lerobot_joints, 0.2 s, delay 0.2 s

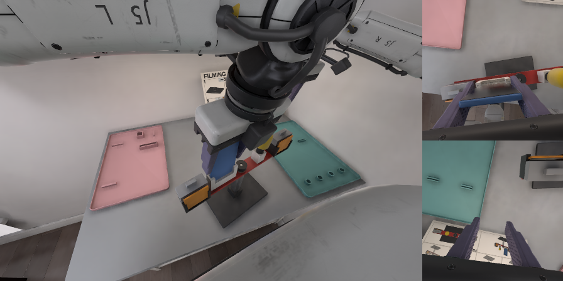R joints 124 76 -107 103 -83 95 -152, 441 -427 1082, 17 -1 -99, 4 100 0, 51. L joints 118 -14 -83 90 -76 95 -67, 308 -139 1110, 24 3 -97, 13 -99 0, 71. Torso joints 391. Base. Head -25 45. Camera 144 -34 1362, 64 -30 -71, -42 -91 0
{"right_j1.pos": 124.0, "right_j2.pos": 76.5, "right_j3.pos": -107.1, "right_j4.pos": 103.0, "right_j5.pos": -83.5, "right_j6.pos": 95.3, "right_j7.pos": -151.7, "right_grip.pos": 40, "left_j1.pos": 118.0, "left_j2.pos": -14.1, "left_j3.pos": -83.5, "left_j4.pos": 90.3, "left_j5.pos": -75.7, "left_j6.pos": 94.6, "left_j7.pos": -67.2, "left_grip.pos": 56, "t1.pos": 391.0, "forward.pos": 0.0, "left.pos": 0.0, "turn_left.pos": 0.0, "pan.pos": -24.9, "tilt.pos": 45.0}

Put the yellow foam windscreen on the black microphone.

{"right_j1.pos": 124.0, "right_j2.pos": 76.5, "right_j3.pos": -107.1, "right_j4.pos": 103.1, "right_j5.pos": -83.5, "right_j6.pos": 95.3, "right_j7.pos": -151.7, "right_grip.pos": 40, "left_j1.pos": 117.6, "left_j2.pos": -14.0, "left_j3.pos": -84.0, "left_j4.pos": 91.0, "left_j5.pos": -76.1, "left_j6.pos": 94.1, "left_j7.pos": -66.7, "left_grip.pos": 48, "t1.pos": 391.0, "forward.pos": 0.0, "left.pos": 0.0, "turn_left.pos": 0.0, "pan.pos": -24.9, "tilt.pos": 45.0}
